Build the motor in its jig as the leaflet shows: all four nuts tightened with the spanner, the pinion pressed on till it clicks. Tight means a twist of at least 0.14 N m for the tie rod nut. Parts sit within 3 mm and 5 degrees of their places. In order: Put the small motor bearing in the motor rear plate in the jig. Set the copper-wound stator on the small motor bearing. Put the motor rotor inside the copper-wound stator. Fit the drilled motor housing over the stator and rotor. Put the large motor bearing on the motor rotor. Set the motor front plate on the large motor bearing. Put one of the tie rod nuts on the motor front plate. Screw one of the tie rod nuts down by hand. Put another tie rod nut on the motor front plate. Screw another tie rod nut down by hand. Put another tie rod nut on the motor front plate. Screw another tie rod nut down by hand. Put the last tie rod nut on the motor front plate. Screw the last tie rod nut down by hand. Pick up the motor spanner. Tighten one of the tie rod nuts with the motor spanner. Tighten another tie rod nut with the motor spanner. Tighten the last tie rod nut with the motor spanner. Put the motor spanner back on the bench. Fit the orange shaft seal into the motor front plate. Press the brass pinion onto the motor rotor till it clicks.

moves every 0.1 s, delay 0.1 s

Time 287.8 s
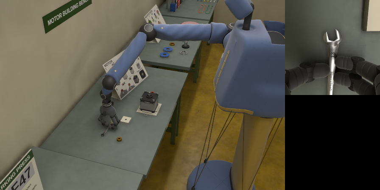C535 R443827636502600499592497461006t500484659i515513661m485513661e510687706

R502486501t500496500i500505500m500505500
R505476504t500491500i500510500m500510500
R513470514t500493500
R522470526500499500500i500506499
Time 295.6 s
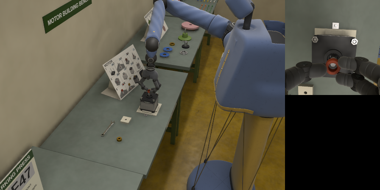C535 R511790688498600504594504467016t500479659i515518660m485517660e535660781

R502510499
R501511500
R501510499
R501509499500499501500
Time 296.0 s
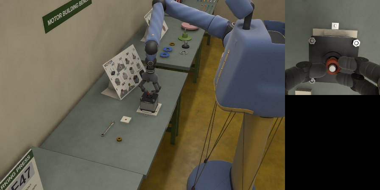C535 R511795688498600505594504467016t500479659i515518660m485517660e533664780

R500506499500496501500
R500504499500494500500
R500501499500502500500e500501499
R501501498500510500500
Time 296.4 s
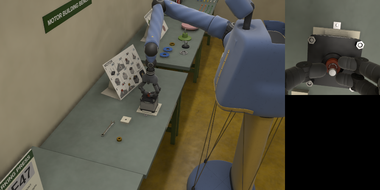C535 R511798688498600505596504471016t500479659i515518660m485517661e532666779

R501500499500503500500
R502500499500492500500
R501500499500494500500
R501501499500502500500
